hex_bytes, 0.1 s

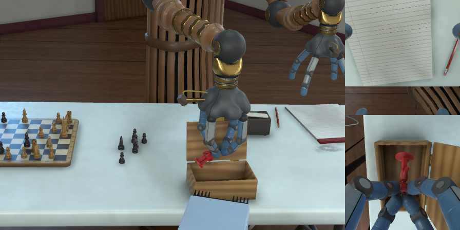R 155 686 1350, 0 100 0, 59 0 81, 11, tips 0 -19 178, 20 2 178, 0 12 173, -12 0 174. L 542 683 1883, 0 100 0, -65 0 -76, 195, tips 0 110 179, 110 0 179, 0 -110 179, -110 0 179. Camera 811, 2 40 92, 100 -4 0

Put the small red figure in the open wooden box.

8047FF893800800800FFF800800800800800800800800800800800800800800800800800800000800800800800800800800800800800800800
